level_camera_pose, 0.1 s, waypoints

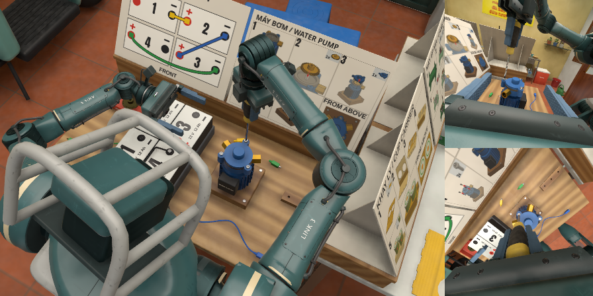R 97 849 633, 2 100 2, 47 1 -88, 29. L -56 919 666, 88 1 -47, -47 -1 -88, 110. Base. Camera 1163, 3 85 52, 100 -3 0
R524712408502600502547501412029 L486730416588501453453499412110 B500500500

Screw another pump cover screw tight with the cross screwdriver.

R524713408502600502537501407000
